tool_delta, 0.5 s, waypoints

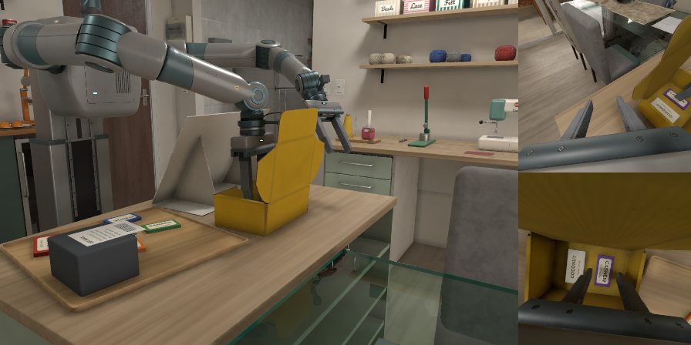R -7 284 982, 5 100 -4, -54 -1 -84, 58. L 232 179 1166, 29 72 -64, -89 -5 -46, 56. Base. Camera 345, 0 21 98, 100 0 0

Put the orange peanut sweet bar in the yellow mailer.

R454602421499500519500 L500501499 B500500500
